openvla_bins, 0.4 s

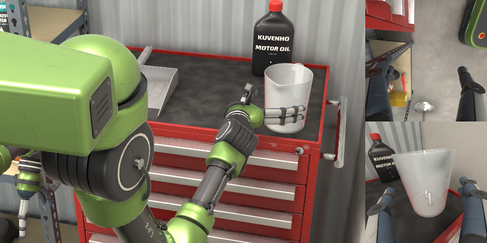R 231 -47 1504, 73 -28 63, 68 37 -63, 126, tips 0 -75 146, 12 74 147, -12 74 147. L -408 263 1668, 1 86 51, -25 49 -83, 126, tips 0 75 145, 12 -74 147, -12 -74 147. Camera 1762, -1 -86 -51

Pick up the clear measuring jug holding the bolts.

144 122 142 128 128 128 255 128 128 128 128 128 128 128 128 128 128 128 128 128 128 128 255 128 128 128 128 128 128 128 128 128
